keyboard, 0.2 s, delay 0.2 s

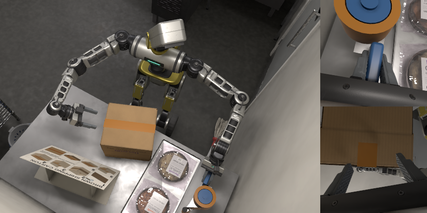R -245 1357 570, 87 49 -6, -8 25 97, 85. L 345 1448 279, -26 73 -64, -87 11 48, 22. Base. Camera 1562, 7 90 44, 100 -7 0

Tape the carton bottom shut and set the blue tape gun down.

R> a8 f21 s2 i4 e2 l7 L> d2 f29 s5 i1 q2 j1 x9
